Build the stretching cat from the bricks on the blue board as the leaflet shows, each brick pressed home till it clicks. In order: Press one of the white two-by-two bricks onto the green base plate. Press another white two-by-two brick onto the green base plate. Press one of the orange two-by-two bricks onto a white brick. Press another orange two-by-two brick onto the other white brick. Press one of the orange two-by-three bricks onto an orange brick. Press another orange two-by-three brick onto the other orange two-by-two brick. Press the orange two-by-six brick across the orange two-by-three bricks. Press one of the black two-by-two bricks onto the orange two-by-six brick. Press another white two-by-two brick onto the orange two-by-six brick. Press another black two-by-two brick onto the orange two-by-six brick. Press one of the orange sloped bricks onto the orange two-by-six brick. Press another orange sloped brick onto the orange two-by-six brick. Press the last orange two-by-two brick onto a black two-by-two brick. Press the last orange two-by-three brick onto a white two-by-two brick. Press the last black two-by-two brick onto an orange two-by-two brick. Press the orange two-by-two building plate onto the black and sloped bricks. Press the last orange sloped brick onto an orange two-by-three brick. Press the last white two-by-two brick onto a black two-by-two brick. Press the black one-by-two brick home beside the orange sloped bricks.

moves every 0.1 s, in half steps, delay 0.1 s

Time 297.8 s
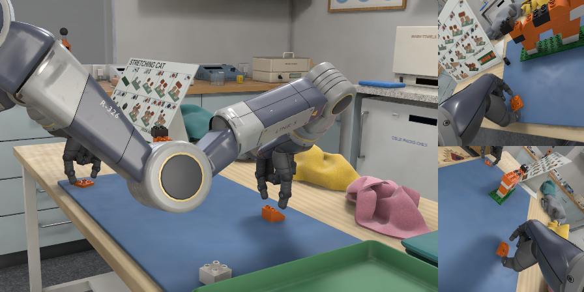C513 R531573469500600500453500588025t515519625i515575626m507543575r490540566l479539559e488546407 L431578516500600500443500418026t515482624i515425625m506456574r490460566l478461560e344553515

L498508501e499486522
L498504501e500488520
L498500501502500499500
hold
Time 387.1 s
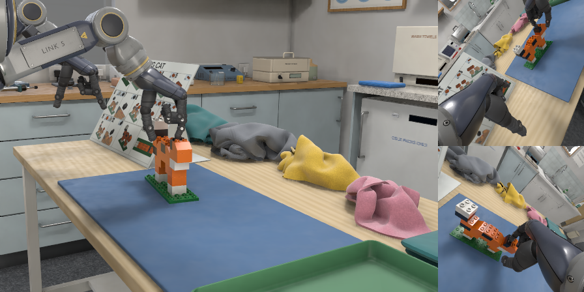C513 R478550497501600501592498539023t515520625i515573626m506543575r490540566l479539559e393526446 L421543553500600500400500500069t515512623i515399625m507457574r490460566l479461559e336532530

R500500496
R501498497
R501494497498502501500
R500482496i500503500
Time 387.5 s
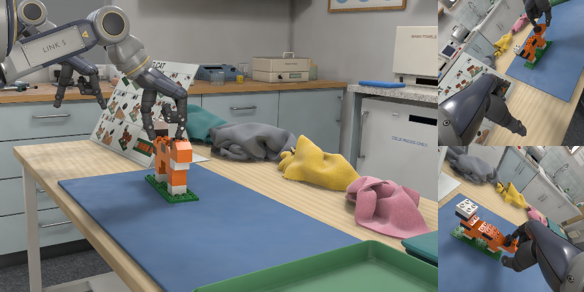C513 R478549497500600501592500539024t515520625i515574626m506543575r490540566l479539559e393526447 L421543553500600500400500500069t515512623i515399625m507457574r490460566l479461559e336532530

R499470498
R493458510i500499499
R486454528i500497500
R477468552i500498500e507470515
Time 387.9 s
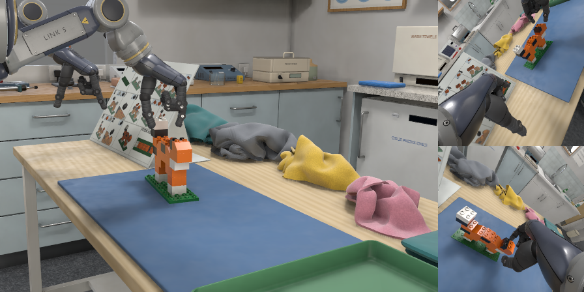C513 R477542499500600500592500538024t515520624i515576626m506543575r490540566l479539559e393522449 L421543553500600500400500500069t515512623i515399625m507457574r490460566l479461559e336532530

R470488570
R467500578
R467504578
R469502573e519482518
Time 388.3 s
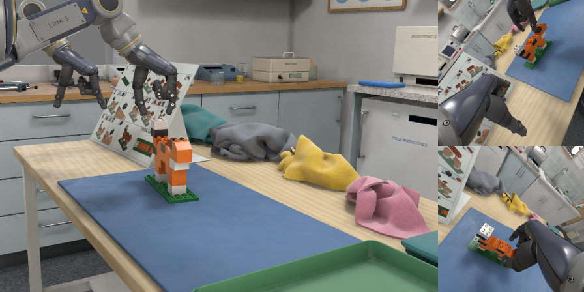C513 R472539513500600500592500538024t515520624i515574626m506543575r490540566l479539559e396518452 L421543553500600500400500500069t515512623i515399625m507457574r490460566l479461559e336532530

R473500567
R475498557i500499500
R480500544
R488508527
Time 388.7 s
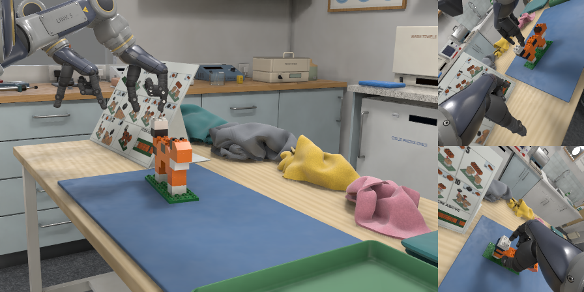C513 R465540530500600499593500538024t515520624i515574626m506543575r490540566l479539559e401514456 L421543553500600500400500500069t515512623i515399625m507457574r490460566l479461559e336532530

R492514512
R496512502
R498506496
R498502496
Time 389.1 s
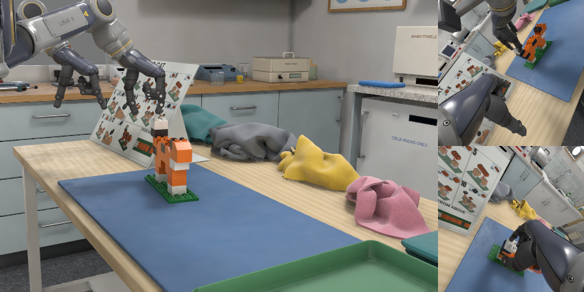C513 R464543533500600500593500538023t515520624i515574626m506543575r490540566l479539559e403514456 L421543553500600500400500500069t515512623i515399625m507457574r490460566l479461559e336532530

hold
hold
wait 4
R500500491
R501500487
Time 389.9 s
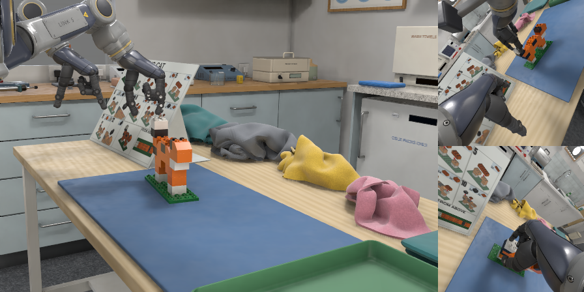C513 R464543533500600500592500538023t515520624i515574626m506543574r490540566l479539559e402514456 L421543553500600500400500500069t515512623i515399625m507457574r490460566l479461559e336532530

R500500489
R499502494
R500502496
hold
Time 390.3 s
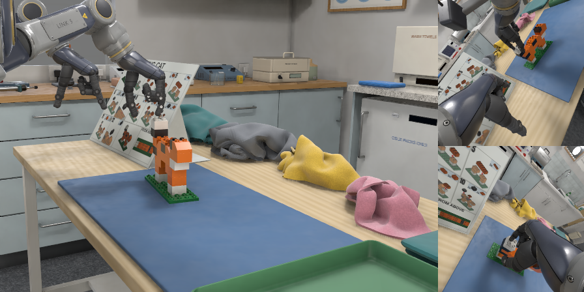C513 R464543531500600500592500538023t515520624i515574626m506543574r490540566l479539559e401515456 L421543553500600500400500500069t515512623i515399625m507457574r490460566l479461559e336532530

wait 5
R500502496
R500504496
hold
R498500496
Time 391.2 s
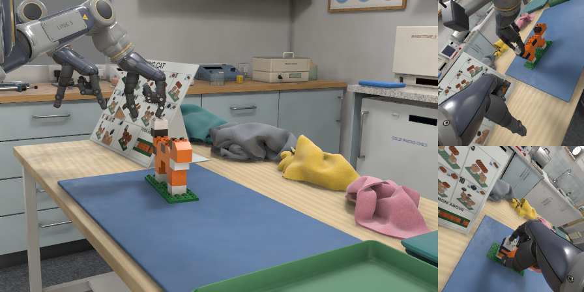C513 R464544531500600500592500538023t515520624i515574626m506543575r490540566l479539559e401516455 L421543553500600500400500500069t515512623i515399625m507457574r490460566l479461559e336532530

R500502496
R500502496e496494500
R499502494
R498502495
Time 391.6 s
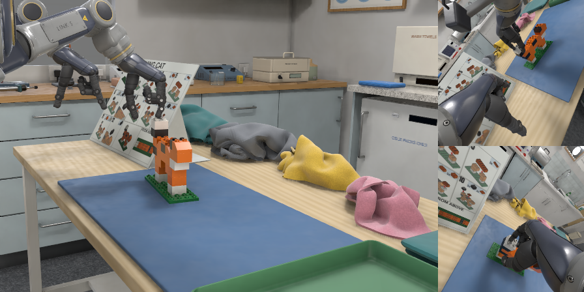C513 R464544531500600500592500538023t515520624i515573626m506543575r490540566l479539559e401516455 L421543553500600500400500500069t515512623i515399625m507457574r490460566l479461559e336532530

hold
R500502496
Ri499501499
hold
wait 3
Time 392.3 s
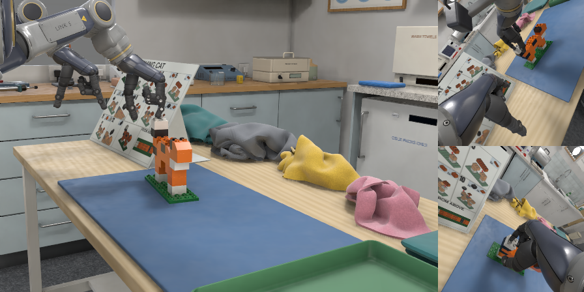C513 R464545530500600500592500538024t515520625i515574625m506543575r490540566l479539559e400516455 L421543553500600500400500500069t515512623i515399625m507457574r490460566l479461559e336532530

R500502496i500500501
R502504495
R502508495
R500510496
Ri499501500
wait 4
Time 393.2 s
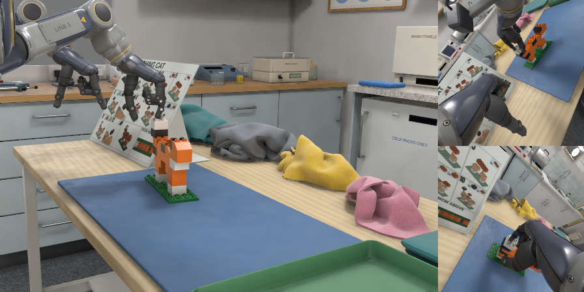C513 R464545530501600501592499538023t515520625i515573625m506543575r490540566l479539559e400516455 L421543553500600500400500500069t515512623i515399625m507457574r490460566l479461559e336532530

R501508493i499502501
hold
hold
hold
R502508495i498502500
R500506496
R499504494
Ri499502500
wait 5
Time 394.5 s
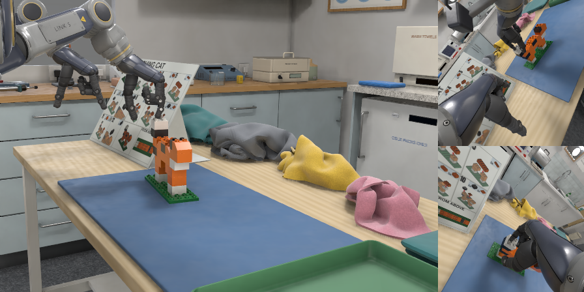C513 R464545530501600500592499539024t515520625i515574625m506543575r490540566l479539559e400516455 L421543553500600500400500500069t515512623i515399625m507457574r490460566l479461559e336532530

hold
hold
Ri500501500
hold
hold
R501502497
Ri499500501
R501502497
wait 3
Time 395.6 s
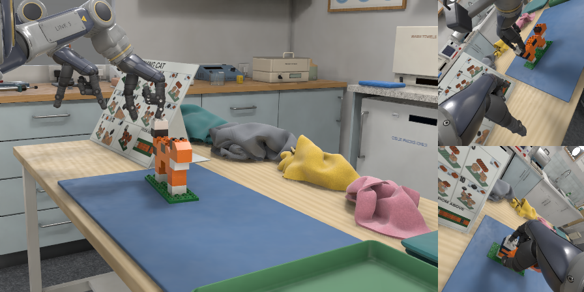C513 R464545530500600500592499538023t515520625i515574626m506543575r490540566l479539559e400516455 L421543553500600500400500500069t515512623i515399625m507457574r490460566l479461559e336532530

hold
Ri500502500
hold
Ri500502499
R499502498
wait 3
R499498498i499501501
hold
R499496498
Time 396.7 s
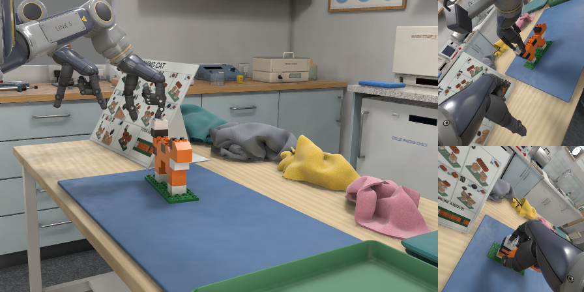C513 R464545531500600500592500538024t515520625i515574625m506543575r490540566l479539559e401516455 L421543553500600500400500500069t515512623i515399625m507457574r490460566l479461559e336532530

R499494498
R499494498i500501500
R497492499i501500500
R497488499i501499500
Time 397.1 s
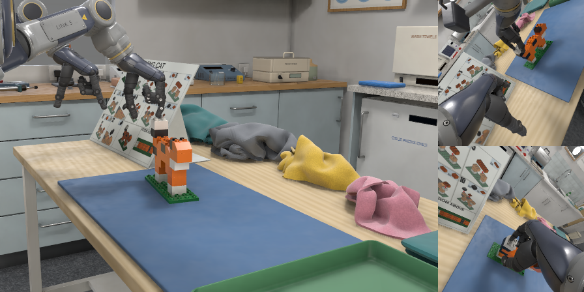C513 R464544531500600500592500538024t515520625i514575626m506543574r490540566l479539559e401515455 L421543553500600500400500500069t515512623i515399625m507457574r490460566l479461559e336532530

hold
R499496498
hold
hold
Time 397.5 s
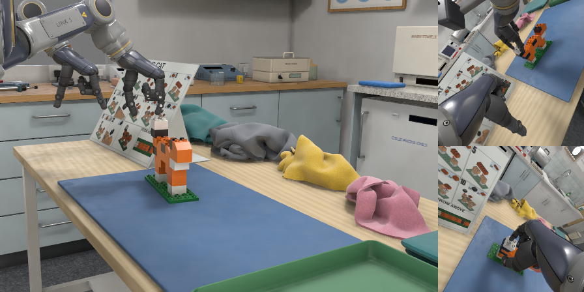C513 R464543531500600500592500538024t515520625i515574626m506543574r490540566l479539559e401514456 L421543553500600500400500500069t515512623i515399625m507457574r490460566l479461559e336532530

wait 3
R498484496
R499470494
R505456482500498500500
R511450466500496500500
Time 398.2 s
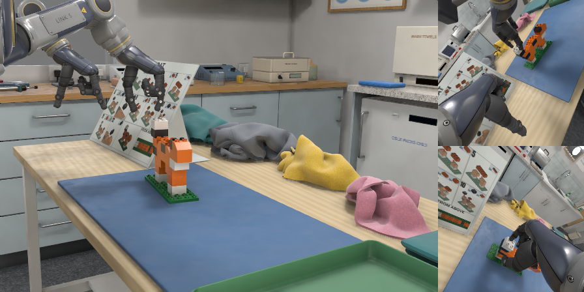C513 R463540531500600500592500538024t515520625i515574626m506543574r490540566l479539559e401513456 L421543553500600500400500500069t515512623i515399625m507457574r490460566l479461559e336532530

R518466442500492500500e475494489
R523488420500488500500
R521500410500486500500
R519502410500488500500
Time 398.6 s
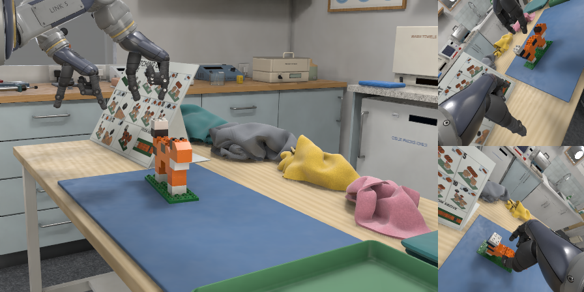C513 R468533519500600500590500544024t515520625i515574626m506543574r490540566l479539559e396512454 L421543553500600500400500500069t515512623i515399625m507457574r490460566l479461559e336533530

R522502413500488500500e480506485
R526500416498488501500t500496500i500503500
R526496416498488501500
R525496414500488500500
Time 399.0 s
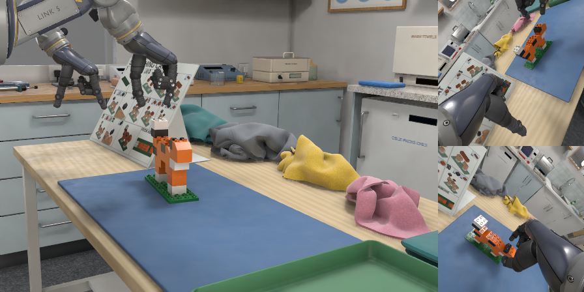C513 R473533500500600501585500552025t515519625i515575626m506543574r490540566l479539559e391515450 L421543553500600500400500500069t515512623i515399625m507457574r490460566l479461559e336533530

R532502415500486500500t500494500i500505500e506492504
R537510417498482501500t500497500i500503500
R539514417498482501500t500492500i500508500
R537516417500482500500t500497500i500503500e536490526
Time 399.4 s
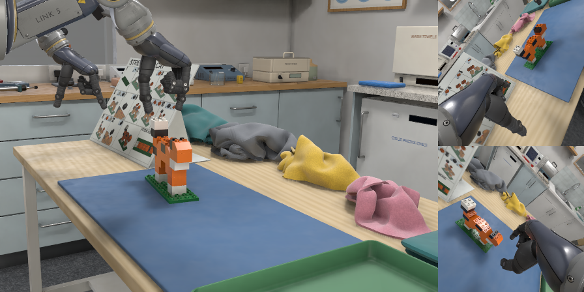C513 R479533484499600501580500560032t515514625i515580626m506543575r490540566l479539559e393513451 L421543553500600500400500500069t515512623i515399625m507457574r490460566l479461559e336532530

R536516420500480500500t500491500i500509500
R536516420499480498500t501496500i500504500
R538516419500480500500t501490500i500510500
R537516417500480500500t500495500i500505500e589482532
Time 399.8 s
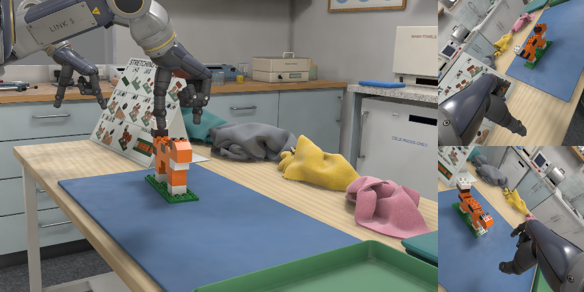C513 R489538464500600500569500572045t515506625i515588626m506543575r490540566l479539559e403512457 L421543553500600500400500500069t515512623i515399625m507457574r490460566l479461559e336532530

R537516422500480500500t500490500i500510500
R537514431500480500500t500494500i500505500e601486520
R531512438500484500500t500491498i500508498e590476515
R525508447500486500500t500495499i500504499e576464508
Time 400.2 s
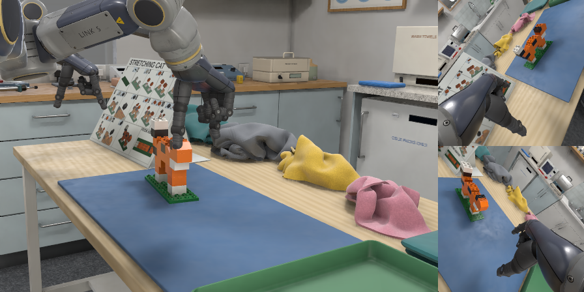C513 R496541449499600501559500581059t515496625i515598626m506543575r490540566l479539559e425508464 L421543553500600500400500500069t515512623i515399625m507457574r490460566l479461559e336532530

R517506460497490499500t500494498i500506498e555468501
R513504470497494499500t500497499i500503499e539476498
R508502483500496500500
hold
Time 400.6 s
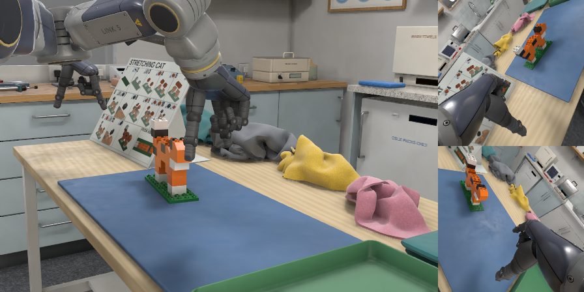C513 R502543439499600500550500586070t515489623i515604624m506543575r490540566l479539559e438502465 L421543553500600500400500500069t515512623i515399625m507457574r490460566l479461559e336532530

hold
hold
hold
hold
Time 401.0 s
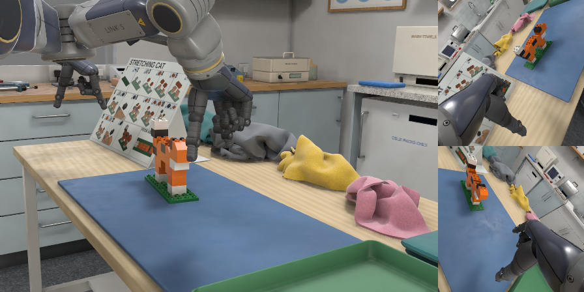C513 R502543438499600500550500587070t515488623i515603625m506543575r490540566l479539559e439501465 L421543553500600500400500500069t515512623i515399625m507457574r490460566l479461559e336532529

R498500496
hold
hold
hold
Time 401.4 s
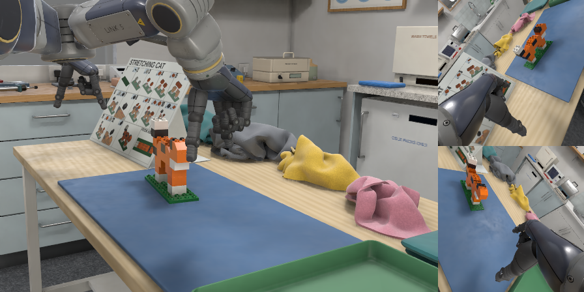C513 R502543438499600500550500587070t515488623i515603625m506543575r490540566l479539559e439502465 L421543553500600500400500500069t515512623i515399625m507457574r490460566l479461559e336532530

hold
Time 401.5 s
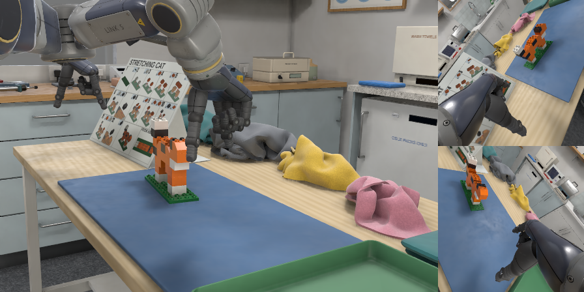C513 R502543438499600500550500587070t515488623i515603624m506543575r490540566l479539559e439502465 L421543553500600500400500500069t515512623i515399625m507457574r490460566l479461559e336532530

hold
hold
hold
hold
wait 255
done
